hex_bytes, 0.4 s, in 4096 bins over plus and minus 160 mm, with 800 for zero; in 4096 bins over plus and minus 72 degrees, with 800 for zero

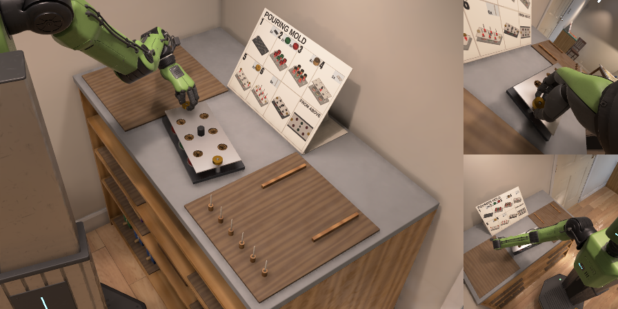R -132 1052 1328, 5 100 -3, 70 -6 -71, 24, tips 12 26 124, 25 64 124, 6 65 124, -10 41 58. Base. Camera 1120, 1 69 72, 100 -1 0

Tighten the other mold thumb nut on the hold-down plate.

7FB8028018008008009CB8097B38027FF84A7FF80084D80B8007F383F800800800
